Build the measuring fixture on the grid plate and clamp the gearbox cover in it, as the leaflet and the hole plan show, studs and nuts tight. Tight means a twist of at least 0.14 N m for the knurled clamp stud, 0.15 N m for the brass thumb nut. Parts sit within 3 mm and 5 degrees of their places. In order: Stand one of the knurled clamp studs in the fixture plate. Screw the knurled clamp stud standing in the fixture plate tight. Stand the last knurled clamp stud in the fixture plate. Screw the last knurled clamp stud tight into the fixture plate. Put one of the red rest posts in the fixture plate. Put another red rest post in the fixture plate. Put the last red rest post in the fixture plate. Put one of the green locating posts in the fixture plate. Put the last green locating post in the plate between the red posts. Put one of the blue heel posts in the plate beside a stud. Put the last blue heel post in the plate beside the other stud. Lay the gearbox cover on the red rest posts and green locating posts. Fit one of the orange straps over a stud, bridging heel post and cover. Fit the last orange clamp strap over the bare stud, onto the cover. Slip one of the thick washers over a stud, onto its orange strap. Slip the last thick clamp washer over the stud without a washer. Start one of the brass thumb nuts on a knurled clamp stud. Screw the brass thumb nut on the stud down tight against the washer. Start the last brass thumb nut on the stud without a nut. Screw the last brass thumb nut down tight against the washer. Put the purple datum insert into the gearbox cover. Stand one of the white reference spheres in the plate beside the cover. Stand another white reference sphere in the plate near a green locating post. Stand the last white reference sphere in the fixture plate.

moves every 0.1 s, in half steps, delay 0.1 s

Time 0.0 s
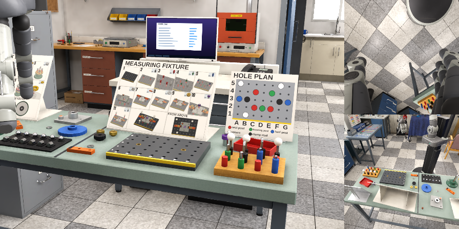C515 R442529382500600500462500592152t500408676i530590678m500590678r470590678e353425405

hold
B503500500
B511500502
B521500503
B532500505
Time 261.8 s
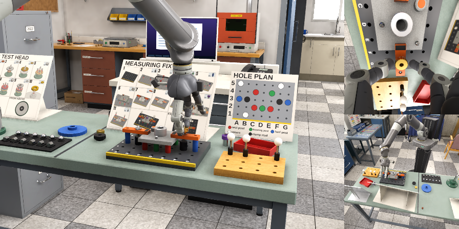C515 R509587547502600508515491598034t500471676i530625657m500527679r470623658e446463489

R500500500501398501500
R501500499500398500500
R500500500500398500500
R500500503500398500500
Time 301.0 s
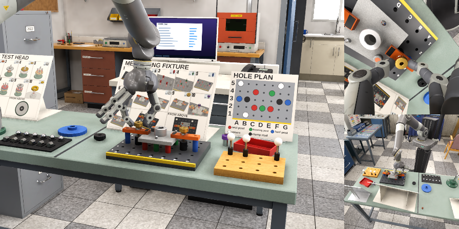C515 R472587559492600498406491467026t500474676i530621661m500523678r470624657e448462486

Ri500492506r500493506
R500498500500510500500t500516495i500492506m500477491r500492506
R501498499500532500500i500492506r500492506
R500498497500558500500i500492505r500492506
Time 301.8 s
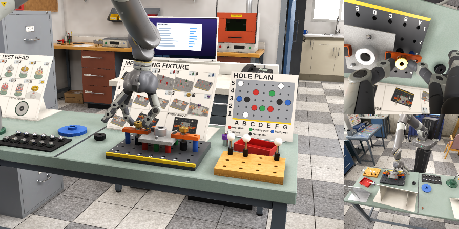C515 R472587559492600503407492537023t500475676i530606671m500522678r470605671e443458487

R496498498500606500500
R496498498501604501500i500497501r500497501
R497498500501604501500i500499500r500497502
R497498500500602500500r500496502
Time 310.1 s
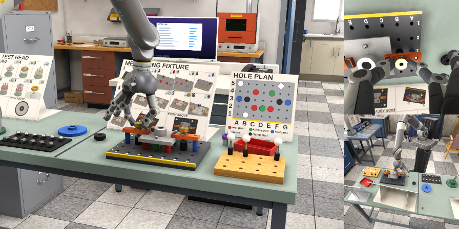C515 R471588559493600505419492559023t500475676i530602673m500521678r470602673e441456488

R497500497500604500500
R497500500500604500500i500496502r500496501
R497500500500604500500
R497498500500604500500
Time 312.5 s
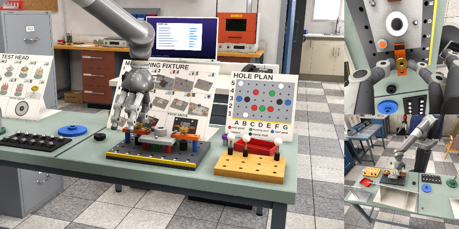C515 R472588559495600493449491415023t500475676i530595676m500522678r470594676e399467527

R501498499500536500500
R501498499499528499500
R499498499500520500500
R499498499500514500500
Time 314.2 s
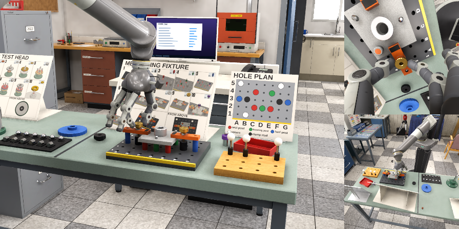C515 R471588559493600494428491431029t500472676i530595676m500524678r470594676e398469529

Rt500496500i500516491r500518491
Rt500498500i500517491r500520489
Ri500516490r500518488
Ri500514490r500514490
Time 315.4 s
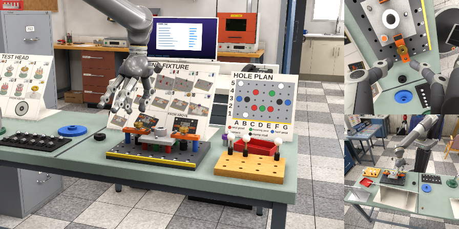C515 R467574566496600494443493418036t500469676i530620661m500528678r470624657e394462525

R460496557501440499500i500503497
R460500557503438500500i500503497
R460498557503438500500i500503497
R460498554503440500500i500503497
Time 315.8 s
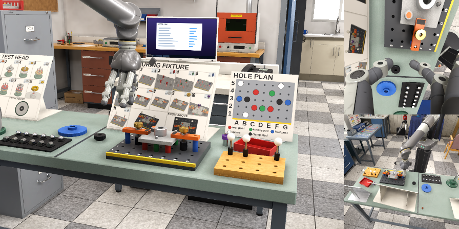C515 R459573579499600494487494401036t500469676i530619662m500528678r470624657e392461525

R462500553503442500500
R466500551503448500500i500506495
R472502543503458500500i500507494
R479502531503472500500i500508493
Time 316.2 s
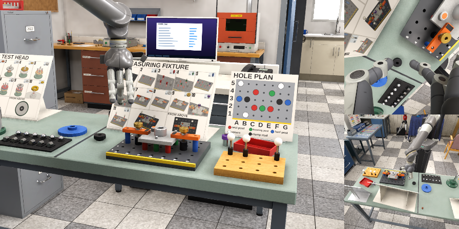C515 R451573590501600496527495404036t500469676i530622660m500528678r470624657e391462526

R488502519501486501500i500503497
R494500508501494501500
hold
hold
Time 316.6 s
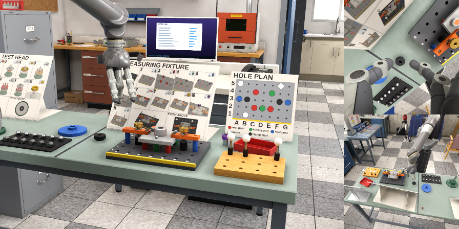C515 R450574592501600496534496406036t500469676i530624657m500528678r470624657e391463526

B501500498
B506500489
B513500473
R506502500 B520499456
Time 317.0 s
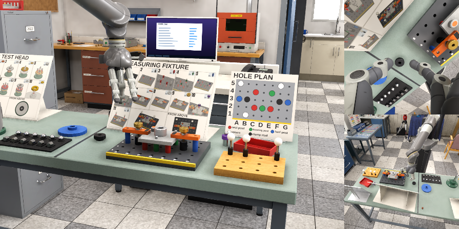C515 R456573591501600497531496405036t500469676i530624657m500528678r470624657e395463527

R510502499 B526499443
B532498434
B535497427
B535497424
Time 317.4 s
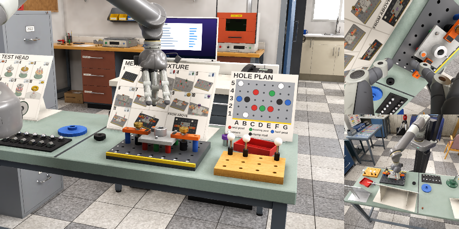C515 R494574580501600496513496401036t500469676i530624657m500528678r470624657e423463528

R502500497 B535497427
B533497432
B529498440
B524498452
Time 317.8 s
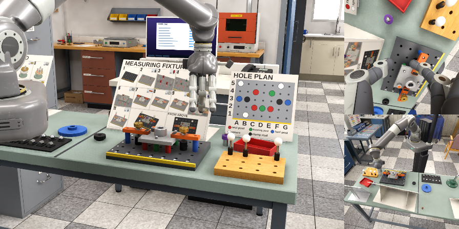C515 R532574559499600496492496400036t500469676i530624657m500528678r470624657e451463523

R495498502 B517499466
B509499482
R494498504
hold
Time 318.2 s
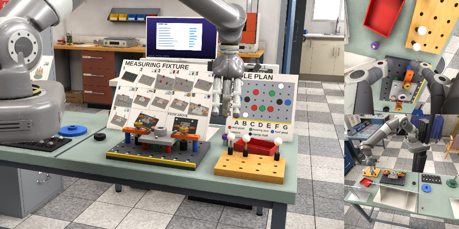C515 R544574550499600497485497401036t500469676i530625657m500528678r470624657e461463520

hold
R501500498
hold
hold
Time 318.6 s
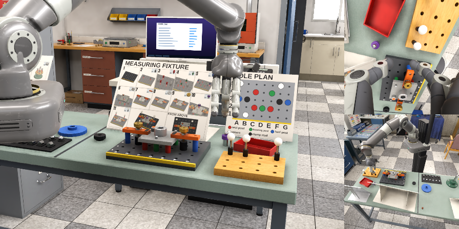C515 R543574551499600496486496401036t500469676i530625657m500528678r470624657e460463520

R503500510 B500500500
R505500523500498500500
R511500542500496500500
R515500560500494500500
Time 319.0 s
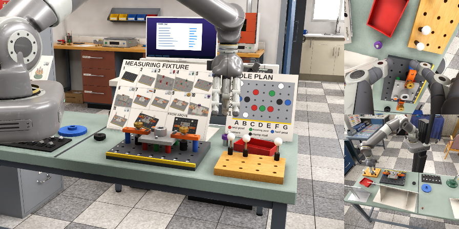C515 R544574556499600496487496401036t500469676i530625657m500528678r470624657e461466522

R518502578500494500500
R517508586500494500500
R514536566500492500500
R509566535503492499500
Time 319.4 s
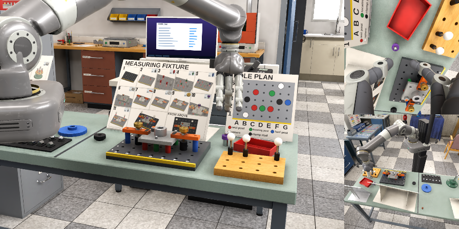C515 R548577573499600495492495400036t500469676i530625657m500528678r470624657e467480527

R507578511
R503570499503498499500
R501550498
R501530498
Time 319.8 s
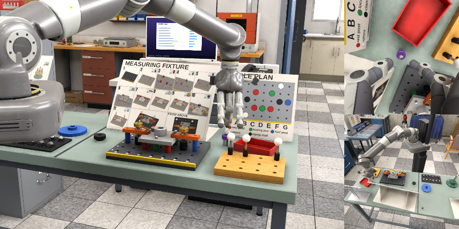C515 R549592574499600496495496400036t500469676i530625657m500528678r470624657e470488528

R501514498
hold
hold
R497508501
R496518501
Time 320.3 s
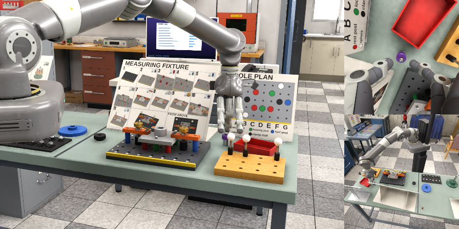C515 R549594574500600497495497400036t500469676i530625657m500528678r470624657e470489529

R496530499
R497536497
R497532497
R500520500
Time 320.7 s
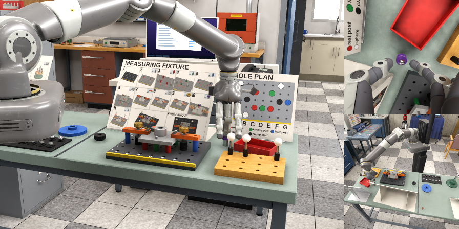C515 R548600574500600496495496400036t500469676i530625657m500528678r470624657e470492529

R500508500
hold
hold
hold
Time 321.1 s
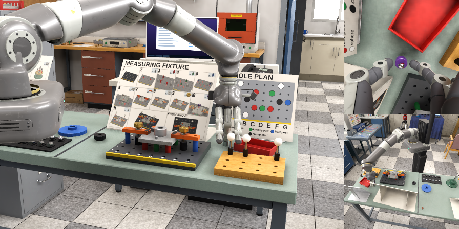C515 R548602574500600496495496400036t500469676i530625657m500528678r470624657e470493529

Rt500505500m500495500
hold
Rt500505500m500495500
Rt500505500m500495500
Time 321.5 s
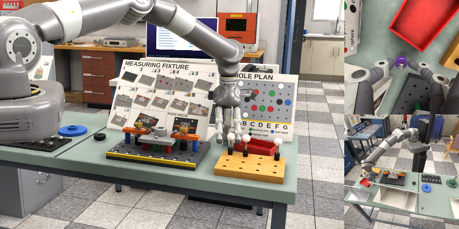C515 R548602574500600497495496400027t500473676i530625657m500524678r470624657e470493529

Rt500505500m500495500
Rt500501500m500499500
Rt500505498i500498502m500492497r500498502
Rt500509496i500493506m500486494r500494505
Rt500512496m500482493r500493506
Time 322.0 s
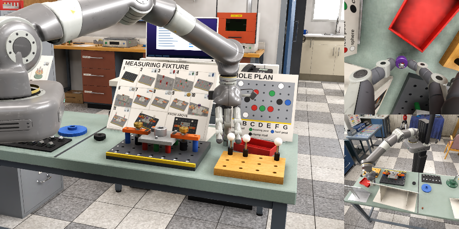C515 R548602574500600496495496400023t500475676i530623659m500522678r470622659e470493529

Rt500511496i500492506r500492506
Rt500511496i500492506m500482493r500492506
Ri500492506r500492506
Ri500492505r500492505
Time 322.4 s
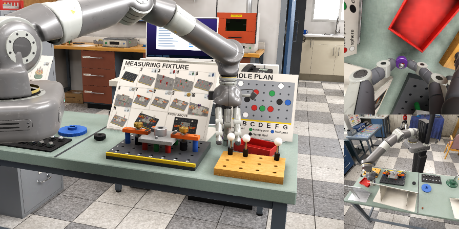C515 R548602574500600496495496400022t500476676i530613666m500521678r470613666e470493529

Ri500492505r500492505
Ri500492505r500492505
Ri500492505r500492505
Ri500492504r500492504
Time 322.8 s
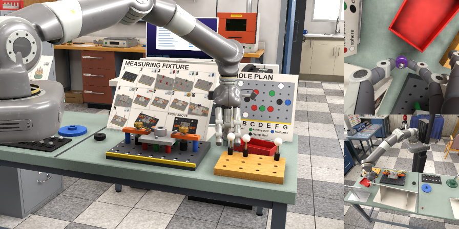C515 R548602574500600497495496400022t500476676i530603672m500521678r470603672e470493529

Rr500493503
hold
R500492500i500496502r500496502
R501480498
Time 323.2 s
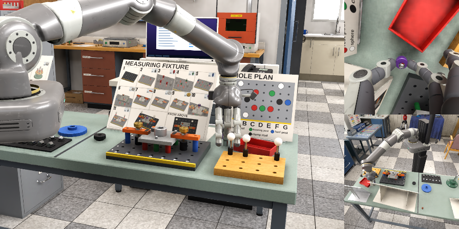C515 R548602574500600497495496400022t500476676i530597675m500521678r470596675e470493529

R501458498
R500430500
R490412499
R475406492500496500500
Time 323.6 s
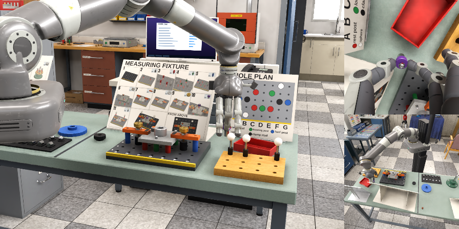C515 R547588574500600497495497400022t500476676i530594677m500521678r470594676e468484528

R453418482498490499500
R426440471497486501500
R405466463499484502500
R396486463499482502500
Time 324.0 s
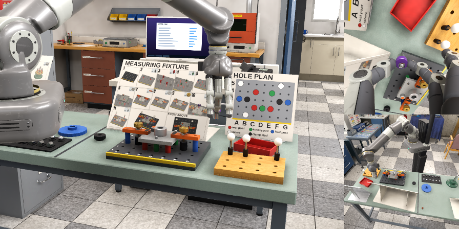C515 R533575568501600497504497400022t500476675i530594677m500521678r470594676e455464525

R396496463497480501500
R398498465497480501500
R398500465497482501500
R399500462497482501500
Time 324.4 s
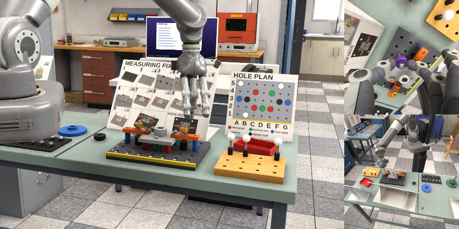C515 R510574560501600497519497402022t500476675i530594677m500521678r470594676e441449518

R405502463497482501500
R414506469497486501500
R436512478499492502500
R470518490
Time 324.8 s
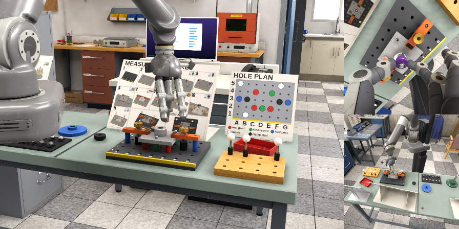C515 R492576554502600497529497404022t500476675i530594677m500521678r470594676e432440512

R492518497
R500510500
hold
hold
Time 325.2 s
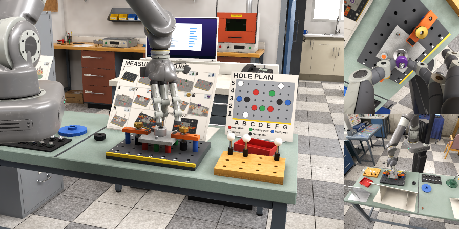C515 R491578553501600497529497404022t500476675i530594677m500521678r470594676e432441513

hold
hold
hold
R499502502498500499500
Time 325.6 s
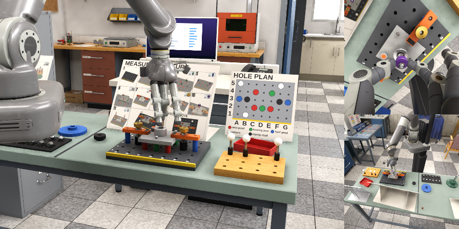C515 R491578553501600497529497404022t500476675i530594677m500521678r470594676e432441513

R499506502496500499500
R499508502
R498510499
R499510497
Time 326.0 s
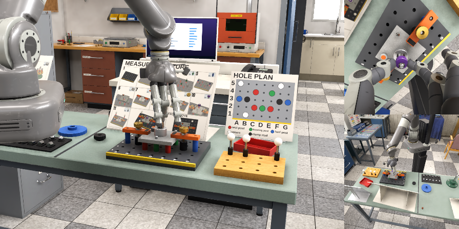C515 R491580553501600495529495404022t500476675i530594677m500521678r470594676e432443515

R498508499
R500510500
R500510500
R500510500
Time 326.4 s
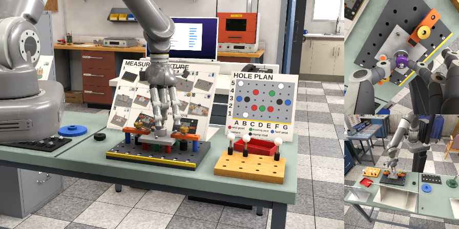C515 R491582553501600495529495404022t500476675i530594677m500521678r470594676e433444516

R500510500
R500510500
R500510500
R501512498
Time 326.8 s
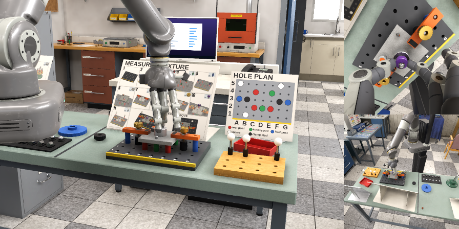C515 R490585554501600495529495404022t500476675i530594677m500521678r470594676e433445517

R501512498
R500512500
R500500500
hold
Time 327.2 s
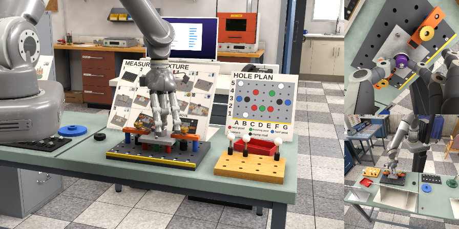C515 R490586553501600495529495404022t500476675i530594677m500521678r470594676e434446518

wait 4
Rt500510497m500484495
Rt500504499m500493498
Rt500499500m500501500
Rt500498500m500502500
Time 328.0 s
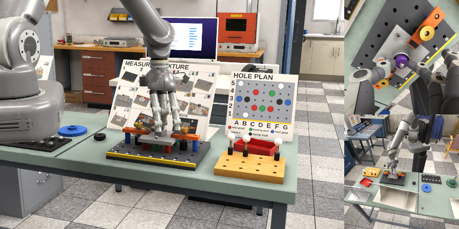C515 R490586553501600495529495404024t500475676i530594677m500522678r470594676e434446518

Rt500497500m500503500
Rt500496500m500503500
Rt500495500i500511494m500504500r500511494
Ri500517491m500504500r500519489
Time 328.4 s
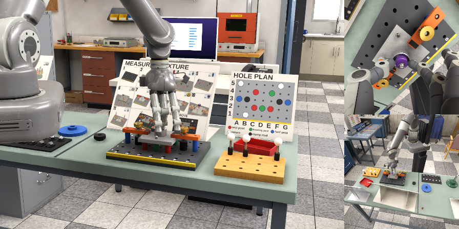C515 R491586553501600495529495404031t500471676i530596676m500526678r470596676e434446518

Ri500517490r500523486
Ri500516489r500519488
Ri500514489r500511492
R500492500i500511491r500507494
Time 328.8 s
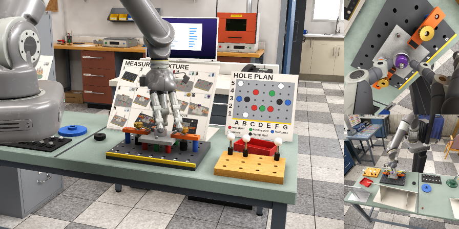C515 R491586553501600495529495404036t500469676i530617663m500529678r470620661e434446518

R503482499i500507494
R507470498
R514458496500502500500
R542466489500508500500i500501499r500501499
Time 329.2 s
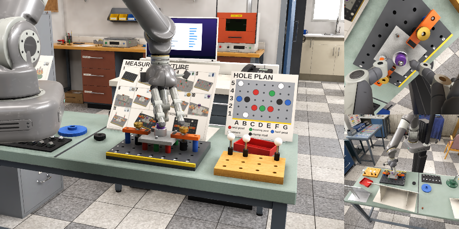C515 R492580553502600495528495404036t500469676i530624657m500529678r470624657e433443515

R574486481501514503500
R595500475501520503500
R601502471502522501500
R599498470504524499500
